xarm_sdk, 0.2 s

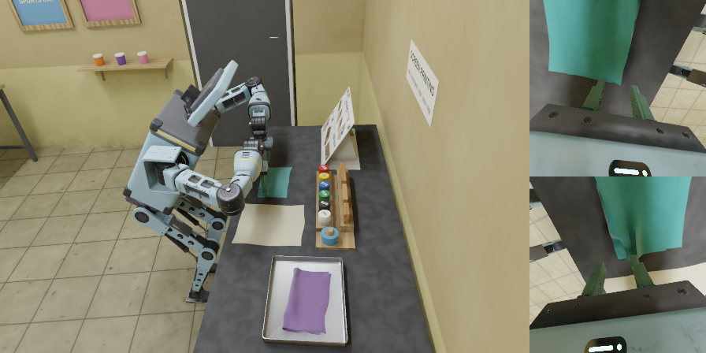R 418 -109 60, 0 0 -100, 100 0 0, 44. L 418 104 59, 0 0 -100, -100 0 0, 44. Base. Camera 707 -1500 1112, -14 80 -58, 99 12 -9
right.set_servo_cartesian([417.9, -109.1, 59.8, 179.8, 0.1, 89.8])
right.set_gripper_position(339)
left.set_servo_cartesian([417.9, 104.0, 59.4, -180.0, -0.3, -89.9])
left.set_gripper_position(337)
base.move(0.0, 0.0, 0.0)

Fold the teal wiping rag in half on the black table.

right.set_servo_cartesian([418.0, -109.2, 59.6, 180.0, 0.1, 89.8])
left.set_servo_cartesian([417.9, 104.1, 59.4, -179.9, -0.2, -89.9])
base.move(0.0, -0.2, 0.0)
